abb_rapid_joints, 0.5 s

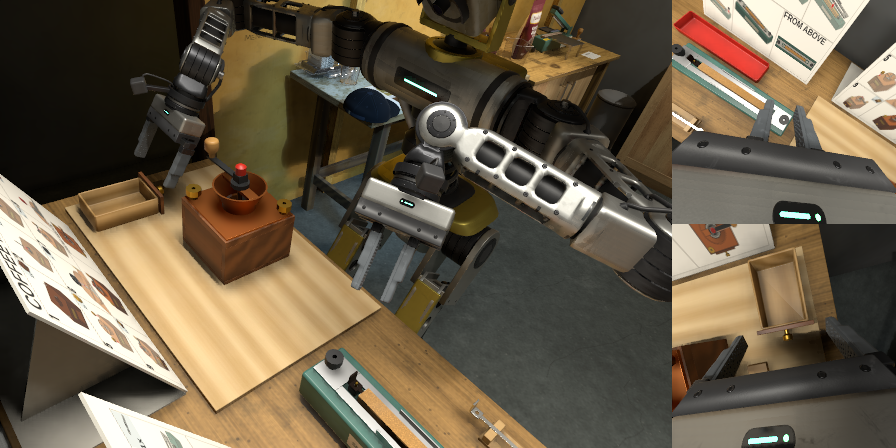R joints 79 74 -86 121 -118 70 56, 454 -309 89, 46 -3 -89, -6 -100 0, 110. L joints 91 53 -79 129 -125 101 89, 462 225 215, 63 23 -74, 34 -94 1, 28. Torso joints 380. Base. Camera 854 452 643, -63 -49 -61, -70 70 16
T_ROB_R: MoveAbsJ [79.3,73.8,-85.9,121.3,-117.9,69.8,55.9], vmax, fine, tool0;
T_ROB_R: g_MoveTo 109.8;
T_ROB_L: MoveAbsJ [91.3,53.4,-78.8,128.8,-124.5,100.5,88.7], vmax, fine, tool0;
T_ROB_L: g_MoveTo 28.2;
Set_torso [380.0];
Set_base [0.0,0.0,0.0];

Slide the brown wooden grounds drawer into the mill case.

T_ROB_R: MoveAbsJ [77.3,72.5,-91.3,119.4,-123.1,64.3,58.5], vmax, fine, tool0;
T_ROB_R: g_MoveTo 110.0;
Set_base [-0.1,0.0,0.0];
